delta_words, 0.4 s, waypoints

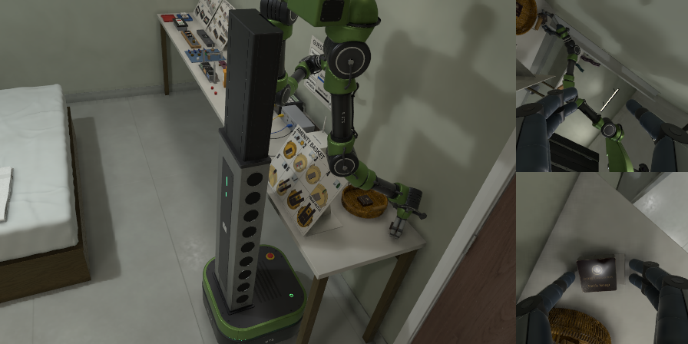R 690 1186 1186, 1 100 1, -46 2 -89, 77, tips 0 -48 146, 12 46 147, -12 46 146. L 440 728 1681, 42 1 -91, 45 -87 20, 69, tips 0 43 145, 12 -43 147, -12 -43 147. Base. Camera 1208, 5 62 78, 100 -8 0

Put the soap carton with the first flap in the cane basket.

R left 1 down 7 near 2 open 1t500500500i500500500m500500500 L right 0 open 1t500500500i500499500m500499500 B500500500
